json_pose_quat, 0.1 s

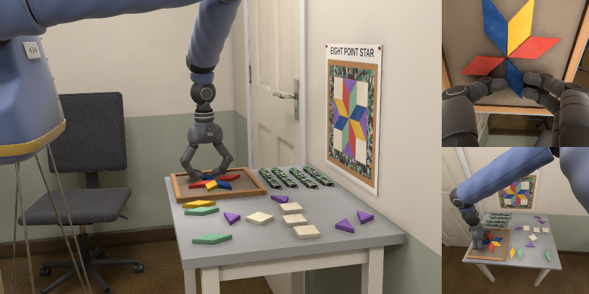R 579 150 20, 0 1 -100, -99 -10 0, 27, tips 0 -26 159, 15 24 160, -15 24 160. Base. Camera 536 -1298 446, 6 97 -22, 100 -7 -4
{"arm": {"position": [0.579, 0.150, 0.020], "rotation": [0.001, -0.743, 0.670, 0.004], "gripper": 0.027, "thumb": [0.000, -0.026, 0.159], "index": [0.015, 0.024, 0.160], "middle": [-0.015, 0.024, 0.160]}, "base": [0.000, 0.000, 0.000]}

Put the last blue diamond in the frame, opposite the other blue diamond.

{"arm": {"position": [0.579, 0.150, 0.019], "gripper": 0.031, "thumb": [0.000, -0.028, 0.159], "index": [0.015, 0.026, 0.160], "middle": [-0.015, 0.025, 0.160]}}
